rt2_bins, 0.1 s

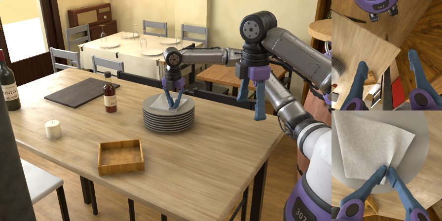R 479 -532 103, -1 0 -100, -81 59 1, 2. L 377 -13 322, 0 0 -100, 0 100 0, 100. Camera 738 739 711, -16 -88 -44, -98 19 -3

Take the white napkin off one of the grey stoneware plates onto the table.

0 128 128 128 128 128 128 251 128 128 128 128 128 128 0
